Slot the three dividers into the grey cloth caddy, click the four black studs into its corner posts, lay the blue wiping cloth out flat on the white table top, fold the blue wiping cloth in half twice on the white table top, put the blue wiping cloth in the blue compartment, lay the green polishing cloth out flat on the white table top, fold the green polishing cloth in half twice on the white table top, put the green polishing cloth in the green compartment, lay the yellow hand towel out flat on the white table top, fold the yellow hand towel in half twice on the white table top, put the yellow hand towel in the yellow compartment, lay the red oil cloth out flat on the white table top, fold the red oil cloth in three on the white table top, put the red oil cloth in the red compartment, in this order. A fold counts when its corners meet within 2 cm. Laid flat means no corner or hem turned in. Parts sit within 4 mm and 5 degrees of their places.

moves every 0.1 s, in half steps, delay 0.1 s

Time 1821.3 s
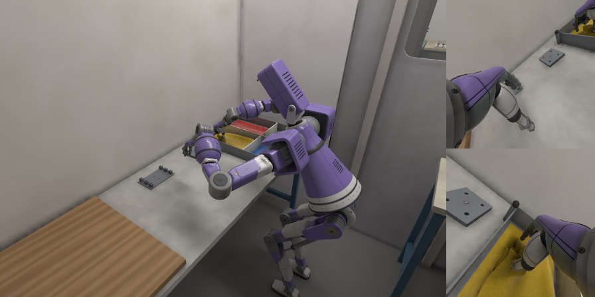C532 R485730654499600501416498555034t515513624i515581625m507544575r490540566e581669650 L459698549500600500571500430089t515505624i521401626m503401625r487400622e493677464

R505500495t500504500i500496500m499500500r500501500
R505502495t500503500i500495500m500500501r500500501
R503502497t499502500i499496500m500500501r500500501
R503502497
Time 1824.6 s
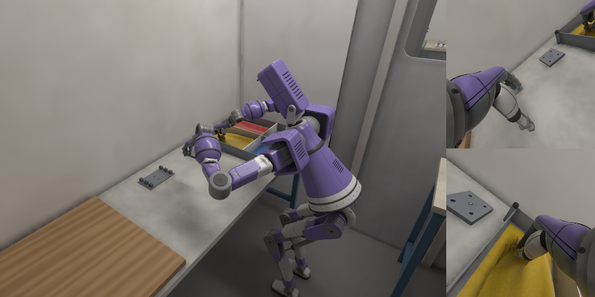C532 R489727651490599506417488554000t515537625i516553626m506544568r490540560e586670653 L459698549500600500571500430089t515505624i521401626m503401625r487400622e493677464

R499488504510500516500m500500497r500501498e513500505
R498490502507500511500m500500497
R498492502506500507500r499501498
Rm500501498r499501499
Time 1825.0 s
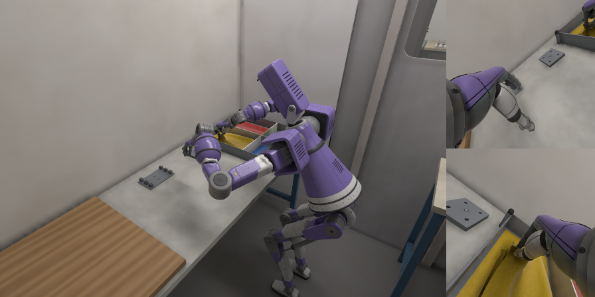C532 R488725652480597513419476553000t515537625i516553626m506544564r490541557e589670654 L459698549500600500571500430089t515505624i521401626m503401625r487400622e493677464

hold
Rr500502499
hold
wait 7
L497504521500506500500r500501500
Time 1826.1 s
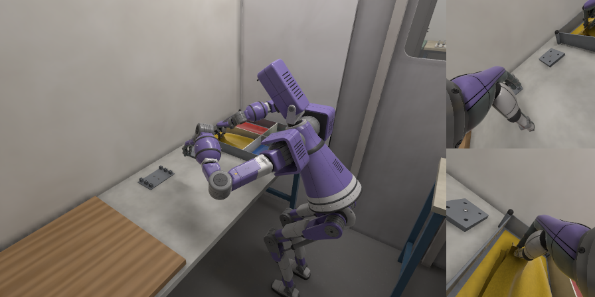C532 R488725652479597514419475553000t515537625i516553626m506545563r490544556e590670654 L459698549500600500571500430089t515505624i521401626m503401625r487400622e493677464

L494508544500514500500t500498500i500502500m501501500r500502500
L487512569498522498500t500496501i500501500
L482512584498528498500t500498500m500502500
L484514594498532498500t500497500i500501500r500502500
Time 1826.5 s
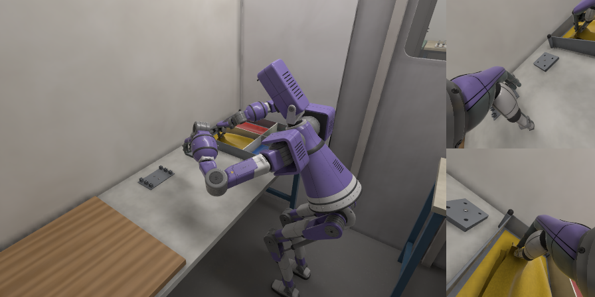C532 R488725652479597514419475553000t515537625i516553626m506545563r490544556e590670654 L457700560501600498562498421085t515503625i521403626m504402625r487402622e489680472

L486518595498532498500t500492501i500504501m500503500r500503500
L490518594498530498500t500499500i500503500
L494518592498530500500t500496500m500502500r500503500
L495520589498530500500t500503499i501498499m500502500
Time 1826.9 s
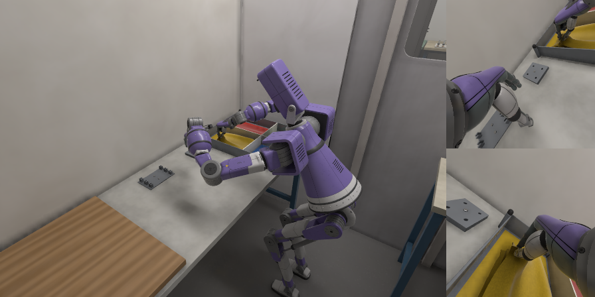C532 R488725652479597514419475553000t515537625i516553626m506545563r490544556e590670654 L454703580502600496541495409078t515499625i520406626m504405625r487405622e484684493

L497522580498524500500i500500499m500501500r500502500
L498522574498522500500t500497500i500503500m500503500
L498524572498522500500t500499500i500502500r500502500
L499522570498522500500t500498500i500502500m500501500
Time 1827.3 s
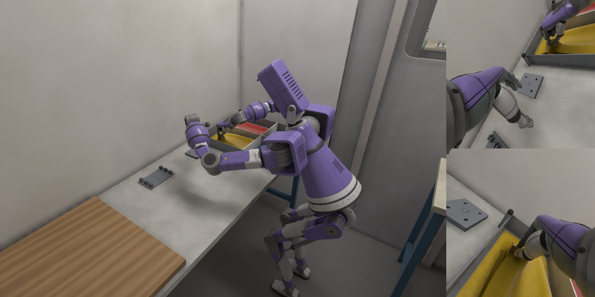C532 R488725652479597514419475553000t515537625i516553626m506545563r490544556e590670654 L453708598502600493523493403076t515498625i521407625m504407625r487407622e483684512

L501522569498522500500t500493500i500505500m500502500r500503500
L503522569498520500500t501500500i500501500m500501500
L504522565498520502500t500494500i500504500m500503500
L502516555498516502500t500502500i500501500m500502500
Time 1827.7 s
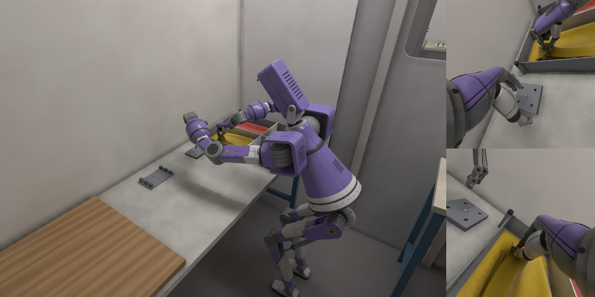C532 R488725652479597514419475553000t515537625i516553626m506545563r490544556e590670654 L454713613501600491507491401070t515495625i521410625m504409625r487410622e487681529

L499510539500510500500i500501500
L499506523500506500500
hold
hold
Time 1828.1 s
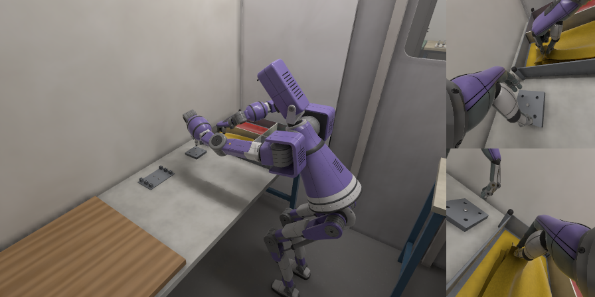C532 R488725652479597514419475553000t515537625i516553626m506545563r490544556e590670654 L454715620500599490499490401069t515496625i521411625m504411625r487410622e492676542

hold
hold
hold
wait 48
R500504500
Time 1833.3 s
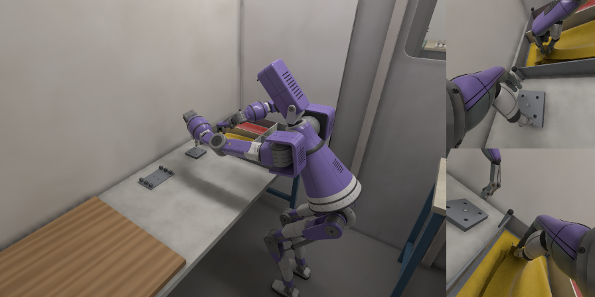C532 R488725652479597514419475553000t515538625i516553626m506545563r490544556e590670654 L453715620500599490499490401070t515496625i521411625m504411625r487410622e492677542

R502506502
R502510502
R504512499
R504512499500500498500
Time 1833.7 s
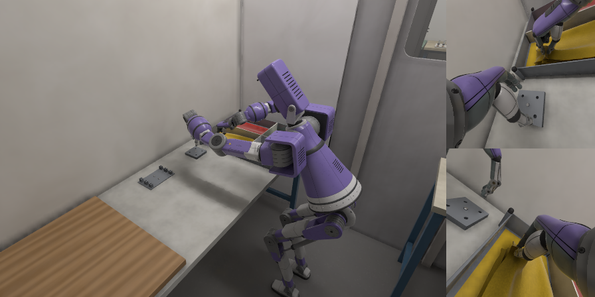C532 R488726652479597514419475553000t515538625i516553626m506545563r490544556e590671654 L453715620500599490499490401070t515496625i521411625m504411625r487410622e492677542

R506512501497500497500
R508510498497500495500
R508510498496500493500
R506508499494500493500
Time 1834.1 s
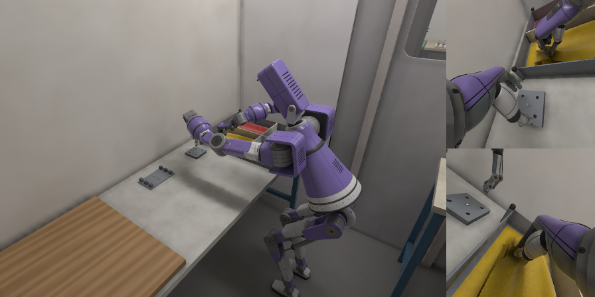C532 R490729652482598512418479553000t515537625i516553626m506545563r490544556e590672655 L453715620500599490499490401070t515496625i521411625m504411625r487410622e492677542

R504508499494500493500
R504506499497500495500
R502506500497500495500
hold
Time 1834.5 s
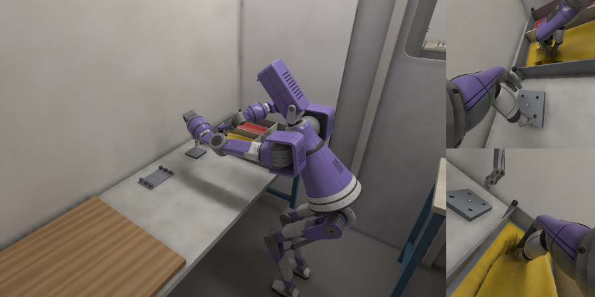C532 R491730652487599509417484554000t515537625i516553626m506545563r490544556e590672654 L453715620500599490499490401070t515496625i521411625m504411625r487410622e492677542

R500500500
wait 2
R498500500i505475489
R494500501t502519493i504481492m500500502r500499502
R493500504t501506497i501496497m500499507r500499505
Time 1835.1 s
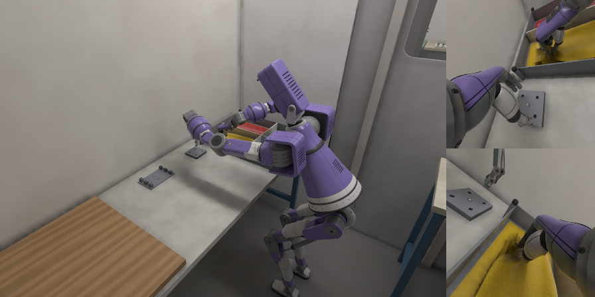C532 R491731652488599508417486554000t515537625i516553626m506545563r490544556e589671654 L453715620500599490499490401070t515496625i521411625m504411625r487410622e492677542

R493500504t500502499i500500499m500499507r500497507
R495500503t500495500i499506499m500500506r500499506
R495500503t500497500i500503499m500501504r500499505
R493500504t500492500i499508499m500500502r500499504
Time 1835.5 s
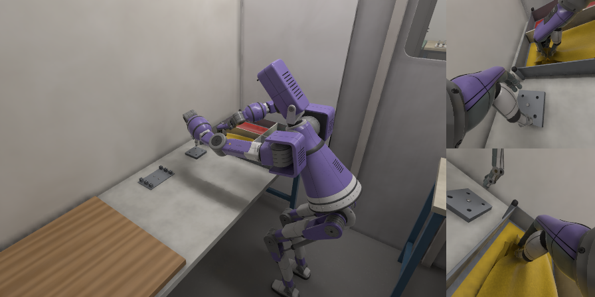C532 R489731653488599508417486554000t515537624i516557626m506544570r490541562e588672654 L453715620500599490499490401070t515496625i521411625m504411625r487410622e492677542

R493500504t500497500i499503500m500500502
R493498506t500494500i499507501
R493498504t500491500i499509501
Ri500509500m500499501
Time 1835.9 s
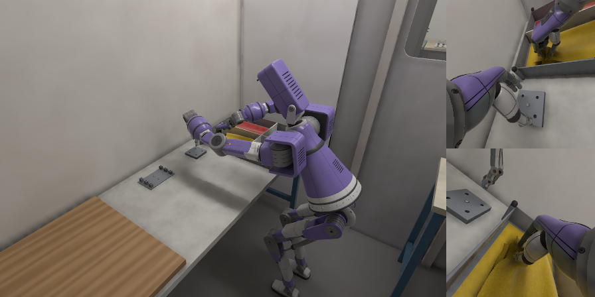C532 R488730654488599508417486554008t515531625i515563625m506544573r490540566e587672653 L453715620500599490499490401070t515496625i521411625m504411625r487410622e492677542

hold
hold
hold
hold
hold
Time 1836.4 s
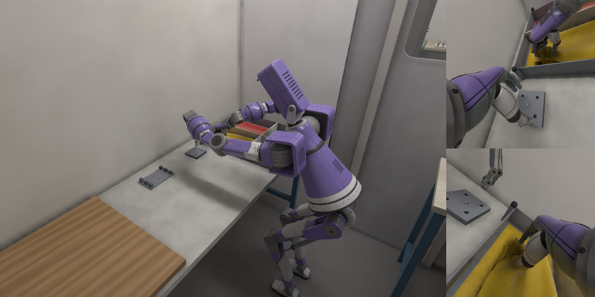C532 R487730654488599508417486554019t515523624i515572625m506543574r490540566e586672653 L453715620500599490499490401070t515496625i521411625m504411625r487410622e492677542

R504500499503500505500t501501500i500498500
R505500497506500509500t501505499i500496499r500500499
R509500494509500514500t500503500i499498500r501500500
R509500494510498516500t500504500i500496500r501500500e520510508
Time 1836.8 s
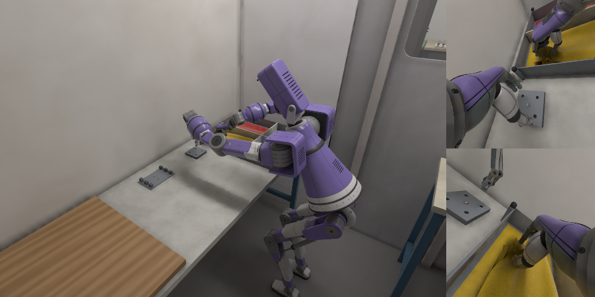C532 R488730653483598511418480554016t515526624i515569625m506543574r490540566e588672654 L453715620500599490499490401070t515496625i521411625m504411625r487410622e492677542

R505502497503498505500r500500501
R502504500496500493500t500503500i500495500r499500500
R496502501491500486500t500501500i500498500
R495504503488500482500t500506499i500494499m500500499r500500498
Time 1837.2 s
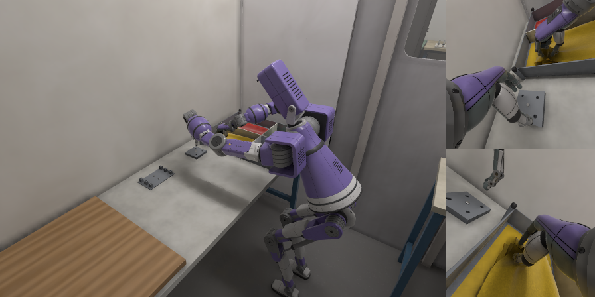C532 R489731653482598512418478553010t515529624i515566625m506543574r490540566e590673654 L453715620500599490499490401070t515496625i521411625m504411625r487410622e492677542

R497504503487500480500t500501500i500498500m500501500r501500500
R496502501487500480500t500503499i500496499
R496502501490500484500t501510497i502490497m500500498r500501498
R498502500493500487500t500499500i500499500m500500501r499500500
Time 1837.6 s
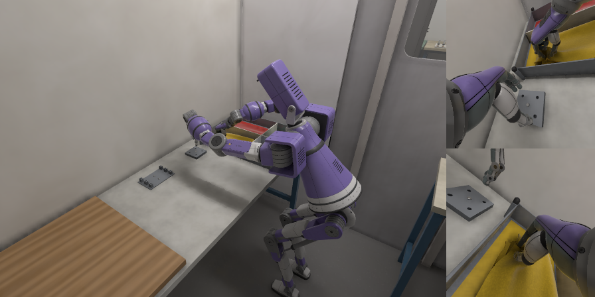C532 R489731653496600502416495554005t515532623i515562625m507544574r491540566e585670653 L453715620500599490499490401070t515496625i521411625m504411625r487410622e492677542

Rt500502500i500498500m500500499r499500499
Rt500505499i500496499m500500497r500500497
R500500500500500500500r500500497
Rt500503499i500497499m500500497r500500497
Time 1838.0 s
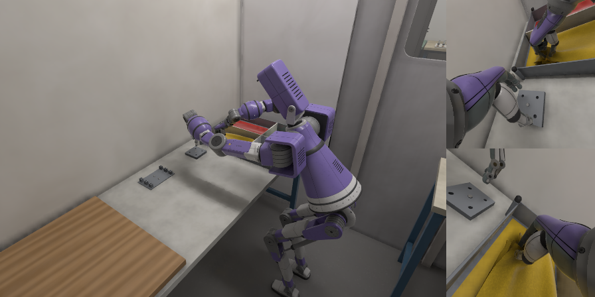C532 R489732653500600500416500554000t516537623i516556624m507544571r490540563e583670652 L453715620500599490499490401070t515496625i521411625m504411625r487410622e492677542

Rt500500501i500500501m500500497r500500497
Ri500501501
R498500500498500498500t500498501i500502501m500500499r500500499
R497502503t499496501i499504501m500499503r500500504e493492497
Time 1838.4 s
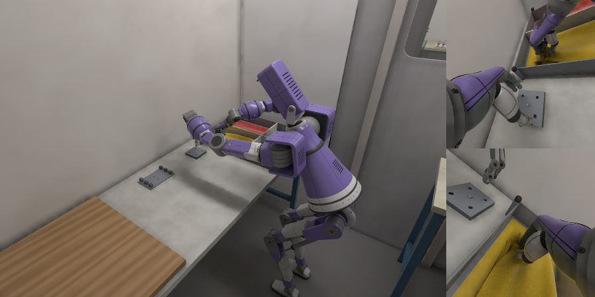C532 R489732653500600500416500554000t516537624i516557625m507544568r490540560e583670652 L453715620500599490499490401070t515496625i521411625m504411625r487410622e492677542

R495502503497500497500t500491501i499509501m500499504r500500506
R493500504497500495500t499496501i499504501m500499504
R495502503496500493500t500491500i500507500r500500503
R495502503496500493500t500496500i500501500m499500502
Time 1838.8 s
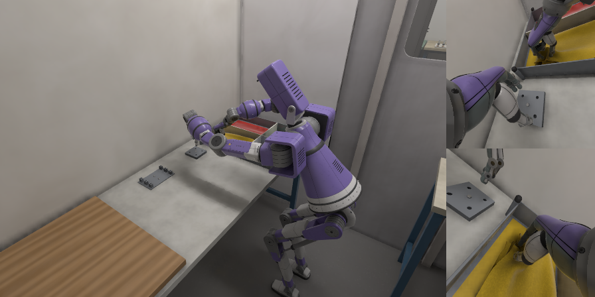C532 R487732653504600497416504554007t515531625i515563626m507543572r490540565e581669651 L453715620500599490499490401070t515496625i521411625m504411625r487410622e492677542

R495502503497500495500t500491500i500507500
R495502503497500495500t500496500i500502500m500501501
R495502503497500495500t500493500i499507500m500501501
R495502503t500498500i499502500
